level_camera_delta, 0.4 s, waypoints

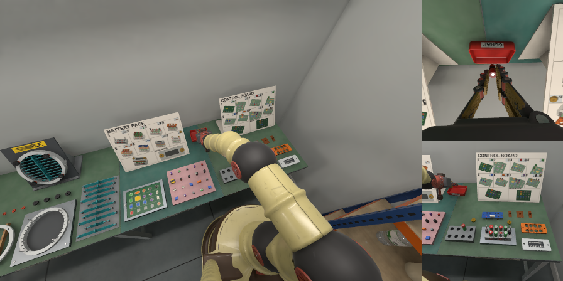R -73 841 631, -24 65 72, -95 1 -32, 16. Base. Camera 940, 0 83 55, 100 0 0

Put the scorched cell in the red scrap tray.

R497527507501500501494 B500500500
